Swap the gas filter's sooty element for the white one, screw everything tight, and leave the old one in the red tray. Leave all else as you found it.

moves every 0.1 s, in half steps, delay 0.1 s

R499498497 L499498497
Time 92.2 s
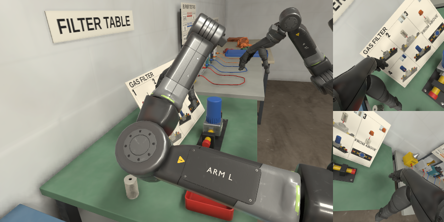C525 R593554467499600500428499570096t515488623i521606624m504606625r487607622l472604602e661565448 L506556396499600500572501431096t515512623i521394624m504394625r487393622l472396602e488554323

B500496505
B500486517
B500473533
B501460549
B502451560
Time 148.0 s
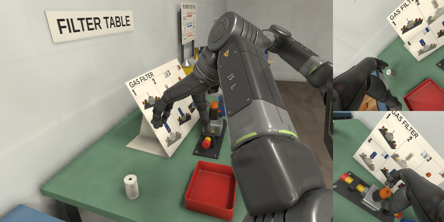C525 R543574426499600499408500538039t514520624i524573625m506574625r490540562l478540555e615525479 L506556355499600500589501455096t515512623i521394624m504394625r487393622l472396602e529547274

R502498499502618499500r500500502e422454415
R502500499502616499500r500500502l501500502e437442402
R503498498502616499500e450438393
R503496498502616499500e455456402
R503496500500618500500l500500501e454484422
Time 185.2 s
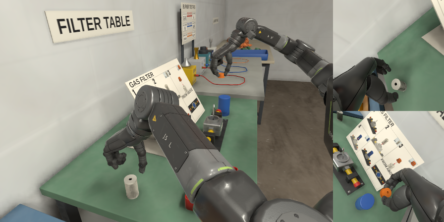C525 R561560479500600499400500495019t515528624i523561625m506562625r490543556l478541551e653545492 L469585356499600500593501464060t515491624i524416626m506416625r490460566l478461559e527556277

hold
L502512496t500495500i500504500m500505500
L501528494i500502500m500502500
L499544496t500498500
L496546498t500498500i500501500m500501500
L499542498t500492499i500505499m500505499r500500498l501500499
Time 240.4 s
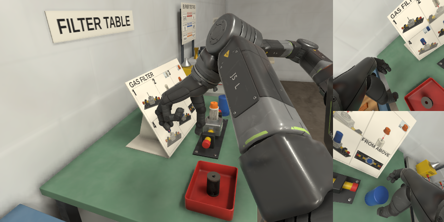C525 R565580474499600500420500561079t515500624i524593625m506594625r490540566l478539560e656544492 L505556354499600500589501455060t515490624i524416625m507416625r490460566l479461560e532545271

R503540498t500505500m500495500
R503538498t500504500i499498500m500498499
R502528499t500509500i499496500m500496499r500500498l501500498
R502516499t500501500i499500500m500499500r499500500l501500500
Rt500498500i500501500r500500501
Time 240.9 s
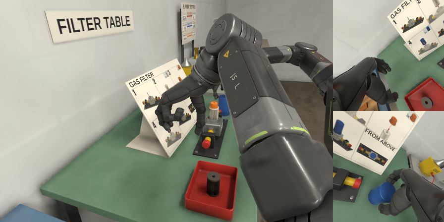C525 R566589474500600500420500561062t515510624i523586625m506587625r490540565l479539559e657547492 L505556354499600500589501455060t515490624i524416625m507416625r490460566l479461560e532545271

Rr500500501
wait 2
Rt500505500i500494500m500495500
hold
Rt500505500m500495500
Rt500505500i500495500m500495500
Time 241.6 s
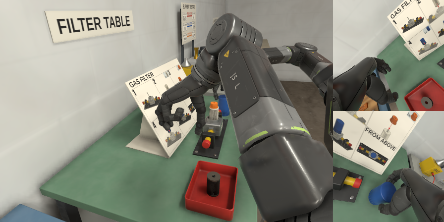C525 R566590474499600500420500561058t515510624i523582625m506583625r490540566l479539560e657547492 L505556354499600500589501455060t515490624i524416625m507416625r490460566l479461560e532545271

Rt500504500i500495500m500495500
Rt500504500i500495500m500495500
Rt500499500i500501500m500498500
Rt501515498i500494499m500494498r500500498l500500499
Rt502531493i499486498m500486496r500500497l500500497
Rt503543487i498479496m500480494r500500497
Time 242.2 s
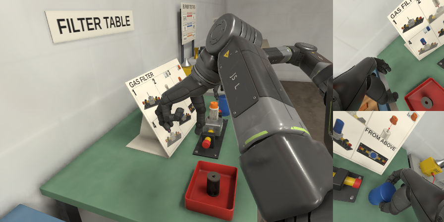C525 R565590474499600500420500561050t515514624i524579625m506579625r490540566l479539560e657547492 L505556354499600500589501455060t515490624i524416625m507416625r490460566l479461560e532545271

Rt503541487i498479496r500500497l501500497
R503498498501498502500t504542486i498477495m499478493r500500497l501501498
R502498496r500500497l501501498
R502496496500498500500r500500497l500500498
R500496497500498500500l500500498
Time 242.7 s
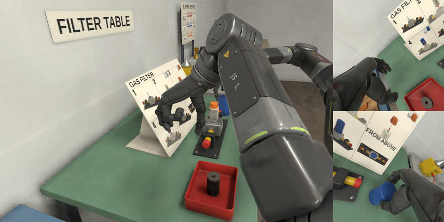C525 R566590474499600500420499560046t515516624i524577625m506578625r490540561l479540555e657548492 L505556354499600500589501455060t515490624i524416625m507416625r490460566l479461560e532545271

R502496499500498500500m500478493r500501497l500500498
R502488499500498500500
R502472496l500501498
R500452497
R502438499r500501499
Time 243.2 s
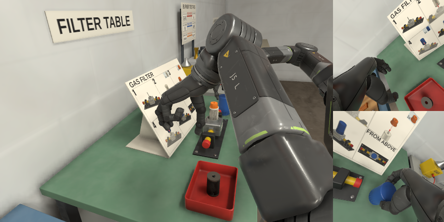C525 R566587474499600499419500559046t515516624i524577625m506578625r490541558l479541552e657547492 L505556354499600500589501455060t515490624i524416625m507416625r490460566l479461560e532545271

R503436498e499474496
R503446498
R502466496r499501499l500501499
R500484497
hold
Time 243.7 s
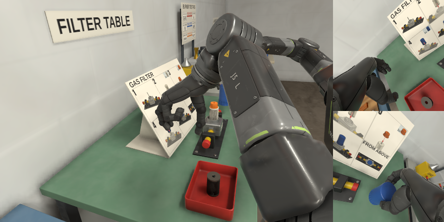C525 R566575474499600500419500559046t515516624i524577625m506578625r490542556l478542551e656542491 L505556354499600500589501455060t515490624i524416625m507416625r490460566l479461560e532544271

hold
hold
R496476488500488500500
R489454474500476500500
R482434464501466502500
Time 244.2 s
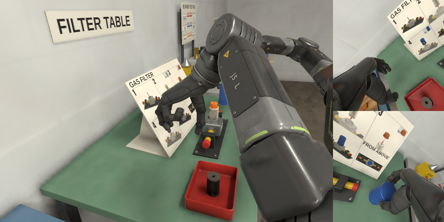C525 R565572473499600499416500554046t515516624i524577625m506578625r490542556l478542551e656541491 L505556354499600500589501455060t515490624i524416625m507416625r490460566l479461560e532544271

R480432458500462500500t505542485i497478495r500501500
R477432450500458500500
R473436441500458500500
R467446430498458501500e463458487
R463456421498458501500e457456484
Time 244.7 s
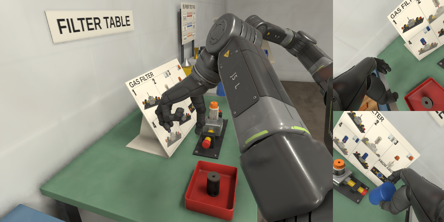C525 R560558463500600500404500526046t516516624i524577625m506578625r490543556l478542551e650534490 L505556354499600500589501455060t515490624i524416625m507416625r490460566l479461560e532544271

R460462413500458500500e448458483
R456464404500460500500e436458479
R453474396498462501500e429460472
R449486394498466501500e425466470
R456510411498474501500e434480476
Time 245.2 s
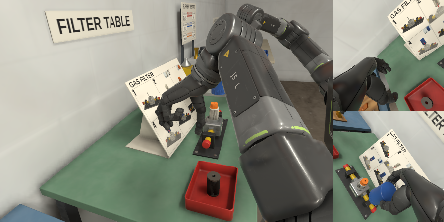C525 R548549438500600499401500487046t516516624i524577625m506578625r490543556l478542551e631521483 L505556354499600500589501455060t515490624i524416625m507416625r490460566l479461560e532545271

R467532433498482501500e450494484
R484558464e473512500
R497572490501498502500e491524511
R505570504e500526514
R506560505e502524513
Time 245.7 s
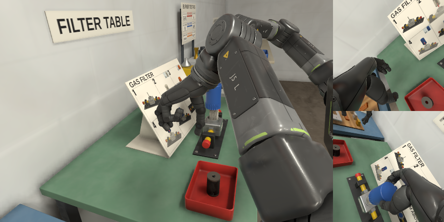C525 R542561426500600500403500476046t516516624i524577625m506578625r490543556l478542551e625524482 L505556354499600500589501455060t515490624i524416625m507416625r490460566l479461560e532544270

R505532504498500501500e503514508
R503510500
hold
hold
hold
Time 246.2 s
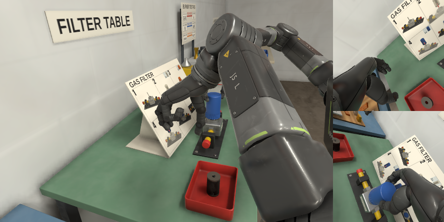C525 R543568427499600499403499476046t516516624i524577625m506578625r490543556l478542551e625525483 L505556354499600500589501455060t515490624i524416625m507416625r490460566l479461560e532544270

hold
hold
R502496503
hold
hold
R502498499
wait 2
R506504498
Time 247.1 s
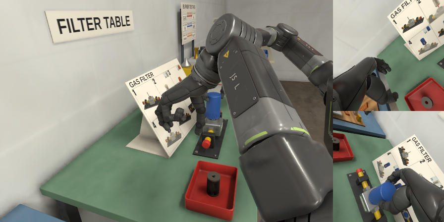C525 R543568427499600499403499476046t516516624i524577625m506578625r490543556l478542551e625526484 L505556354499600500589501455060t515490624i524416625m507416625r490460566l479461560e532544271

R509512499
R507516500
R504516502
hold
hold
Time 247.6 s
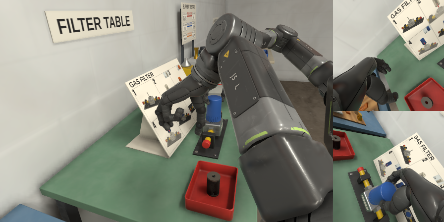C525 R543571427499600499403499476046t516517624i524577625m506578625r490543556l478542551e626527484 L505556354499600500589501455060t515490624i524416625m507416625r490460566l479461560e532544271

hold
hold
R501502502500520500500
R501502502500542500500
R501502502502570499500e481450467
R503502500502594499500
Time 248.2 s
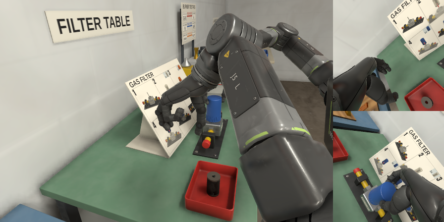C525 R543571427499600499400499495046t516516624i524577625m506578625r490543556l478542551e625525483 L505556354499600500589501455060t515490624i524416625m507416625r490460566l479461560e532545271

R503502500500610500500
R503502500500616500500t502542486m500478494e436430418
R503502500502620499500
R504502499502622499500
R504502499502620499500e428468406
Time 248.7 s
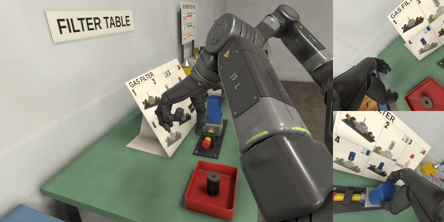C525 R542571425499600499439500579046t515517624i524577625m507578625r490543556l478542551e612509466 L505556354499600500589501455060t515490624i524416625m507416625r490460566l479461560e532544271

R506502501502620499500
R506502501502620499500
R506502501499618498500e441508439
R507502500499618498500
R507502500499620498500t505542485i496477494
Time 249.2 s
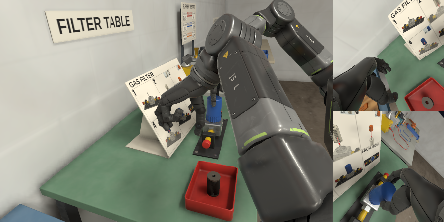C525 R539571426499600501546500589046t515516624i525577625m507578625r490543556l478542551e594506444 L505556354499600500589501455060t515490624i524416625m507416625r490460566l479461560e532544271

R506502501499620498500
R506502501500620500500e470526489
R504502499500620500500e479532512
R504502499500620500500e489542543
R504502499497620500500e501550570
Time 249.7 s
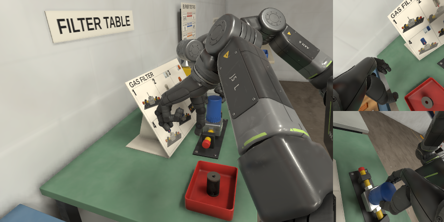C525 R539571428500600502600500505046t516516624i524577625m507577625r490543556l478542551e588513446 L505556353499600500589501455060t515490624i524416625m507416625r490460566l479461560e532544271

R504502499497618500500
R504502499498620501500
R504502499500620500500e556506571
R503502500498620501500e569514583
R503502500498620501500e580512581
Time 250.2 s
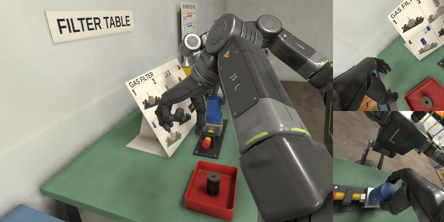C525 R541571430501600501556500417046t516516624i523577625m507577625r490543556l478542551e598517463 L505556353499600500589501455060t515490624i524416625m507416625r490460566l479461560e532544270

R502502499498620501500e590506571
R502502499498620501500e596502562
R502502499498620501500e594498549
R502502499498618501500
R502502499498582501500
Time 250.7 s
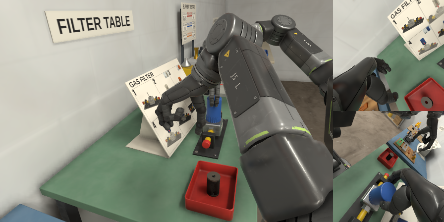C525 R543571429501600499466500406046t515516624i523577625m507577625r490543556l478542551e616517475 L505556354499600500589501455060t515490624i524416625m507416625r490460566l479461560e532544270

R502502499500538503500
hold
R502502499500500500500
hold
hold
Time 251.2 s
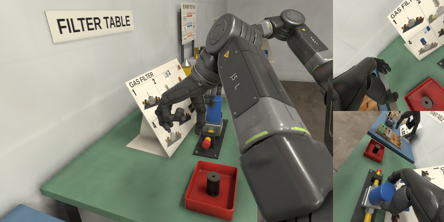C525 R543571429500600499442499418046t515516624i523576625m507577625r490543556l478542551e625513475 L505556354499600500589501455060t515490624i524416625m507416625r490460566l479461560e532544271

Rt503527494i499487498m499487497e499512508
R503502500500498500500t500505500i500498500m500498500
R503502500500494500500t500499500i500501500m500501500e494520512
R503502500500486500500t500499500i500501500m501501500e488522511
R503502500500466500500t500499500i500502500m500502500
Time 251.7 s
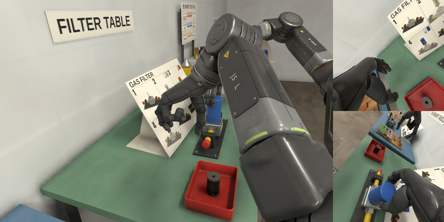C525 R543571429501600499446499416051t516513624i523578625m507579626r490543556l478542551e623517478 L505556354499600500589501455060t515490624i524416625m507416625r490460566l479461560e532545271

R501502502500444500500t500498500i500502500m500502500
R503500500500418500500t499493500i500507500m500507500r500499502l500499502
R502498499500400500500t499491499i500512500m500512499r500497504l500499503
R502498499500390500500t499494500m500509499r500498507l501498506
R503498498500386500500t500498500i500503500m500502500r500500504l501499503e402522452
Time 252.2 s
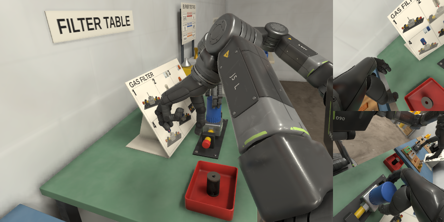C525 R542572430501600499505499400068t515506624i524588625m507589625r490541559l478541553e612524477 L505556354499600500589501455060t515490624i524416625m507416625r490460566l479461560e532545271

R503498498500386500500t500501500i500497500r500500503e407508439
R502496499502388499500m500497500r500500502l500500502
R502498499502392499500
R502498499502400499500r500500502e446490435
R502498499502402499500r500500502l500500502e467442413
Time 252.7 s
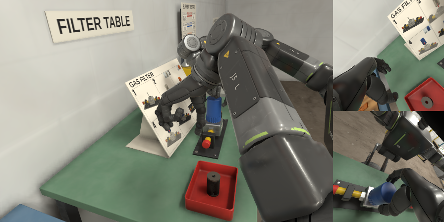C525 R540572429501600500585499448067t515506624i524587625m507588625r490541564l478540557e591528464 L505556353499600500589501455060t515490624i524416625m507416625r490460566l479461560e532544270

R503496500503400500500e486412397
R503494500501398502500e496424409
R503496500501394502500l501499501e504454443
R504500502500390500500
R502498503500386500500e517478496
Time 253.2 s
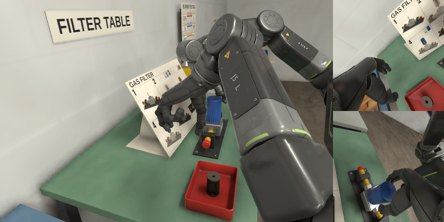C525 R539572427500600501594500534067t515506624i524587625m507587625r490541566l479539559e587513444 L505556353499600500589501455060t515490624i524416625m507416625r490460566l479461560e532544270

R502498503500386500500
R503496500501388502500
R504498499500386500500e539482531
R503496500500388500500
R503496500500388500500
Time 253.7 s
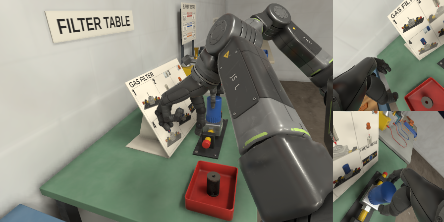C525 R540572426500600501522499598067t515506624i524587625m507587625r490541566l479539560e595508448 L505556353499600500589501455060t515490624i524416625m507416625r490460566l479461560e532544271

R503496500500388500500e560502567
R506496501500388500500
R504496499498388501500
R503498500498386501500e570546588
R501498502498388501500
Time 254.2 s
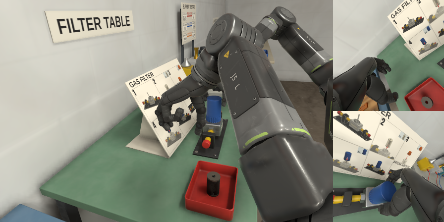C525 R542571425499600500430500571067t515506624i524587625m507587625r490541566l479539560e609510466 L505556353499600500589501455060t515490624i524416625m507416625r490460566l479461560e532544270

R503500500500390500500
R503500500500392500500
R501500502498394501500
R500500503497398500500
R500500503497408500500e497584534
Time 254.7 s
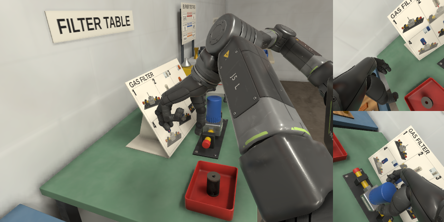C525 R544571427500600500403500475067t515506624i524587625m507587625r490541566l479539560e624530485 L505556354499600500589501455060t515490624i524416625m507416625r490460566l479461560e532544270

R501498502498440501500
R501500502498476501500
hold
R503498498499500498500
hold
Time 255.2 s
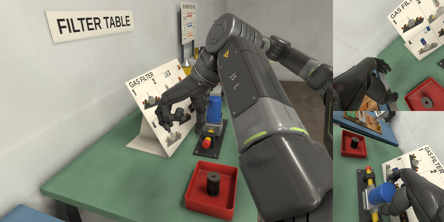C525 R543571428499600499413499450067t515506624i524587625m507587625r490541566l479539560e623537488 L505556354499600500589501455060t515490624i524416625m507416625r490460566l479461560e532545271

hold
Rt500506500i500495500m500495500
R503498500
R503498500500502500500t500506500i500495500m500495500
Rt500505500i500495500m500495500
